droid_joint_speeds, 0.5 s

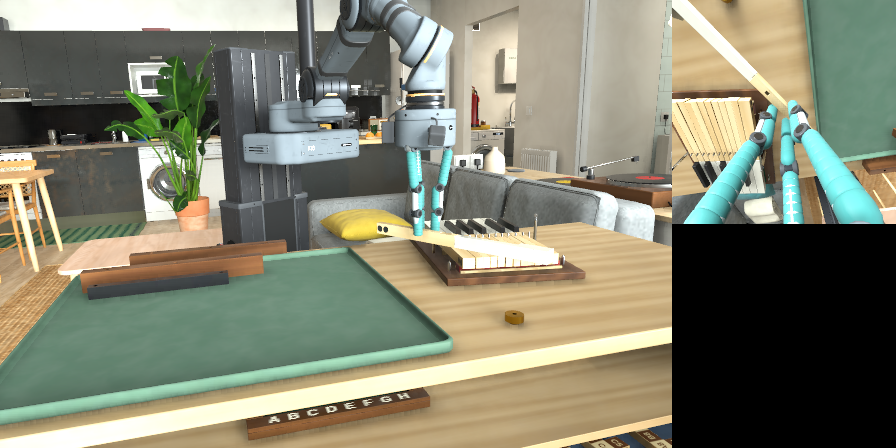R joints 9 13 54 71 -18 65 140, 645 -200 110, 0 -1 -100, 0 -100 1, 20. Torso joints 790. Base. Camera 1149 -894 303, -71 68 -21, 70 72 -4

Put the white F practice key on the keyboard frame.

[0.01, -0.12, -0.08, 0.10, 0.02, -0.03, -0.60, 0.92, 0.000, 0.000, 0.000, 0.000]
